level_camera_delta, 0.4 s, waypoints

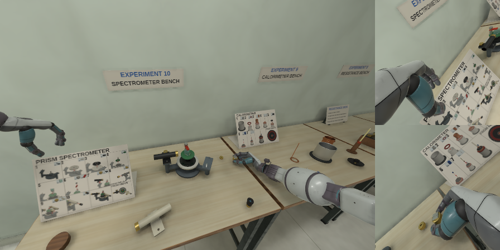R 357 668 696, -91 31 28, 30 1 95, 18, tips 21 30 153, 23 83 154, 9 54 86. L -602 348 433, 0 100 0, -19 0 -98, 52, tips 21 -22 153, 33 -94 154, 9 -95 154. Base. Head -9 29. Camera 1555, 0 48 88, 100 0 0

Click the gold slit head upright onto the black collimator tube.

R500500500500500500512t500493500i498510501m500500507 L500500500500500500501t500501500m500499500 B500500500 E500500
